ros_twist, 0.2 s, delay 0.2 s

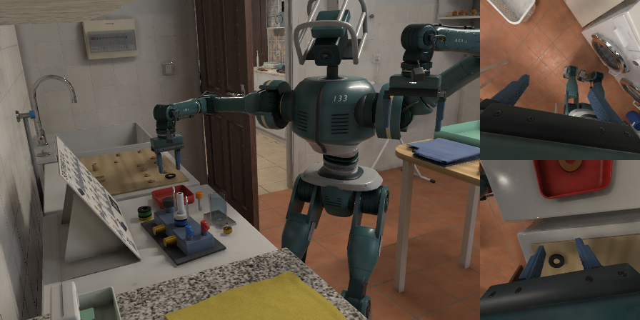R 310 -519 921, 0 0 -100, 89 -45 0, 57. L 319 313 1157, 0 0 -100, 0 -100 0, 110. Base. Camera 1408 499 1411, -80 -52 -30, -53 85 -5

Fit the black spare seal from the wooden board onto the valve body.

right_twist: {linear: {x: -0.055, y: -0.057, z: -0.021}, angular: {x: 0.00, y: 0.00, z: 0.00}}
right_gripper: {position: 0.057}
left_twist: {linear: {x: 0.000, y: 0.000, z: 0.000}, angular: {x: 0.00, y: 0.00, z: 0.00}}
left_gripper: {position: 0.110}
cmd_vel: {linear: {x: 0.000, y: 0.000}, angular: {z: 0.00}}
